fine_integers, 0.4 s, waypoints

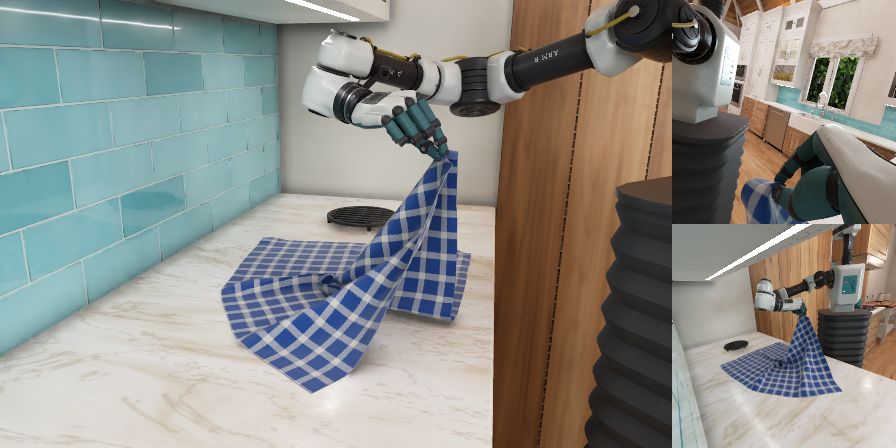R 289 -320 255, -44 54 -72, 14 83 54, 0, tips 14 40 124, 16 54 125, 7 45 63, -11 43 56, -22 42 51. Camera 825 321 376, -47 -84 -27, -87 49 0
28907,-32005,25484,-55,-25382,-8015,0,1369,4048,12365,1628,5417,12518,691,4467,6305,-1059,4268,5630,-2190,4196,5117

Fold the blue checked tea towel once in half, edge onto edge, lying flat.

22091,-38194,23124,-1671,-22700,-6598,0,1676,5333,11888,1831,4181,12016,685,4465,6291,-1078,4276,5601,-2178,4155,5203
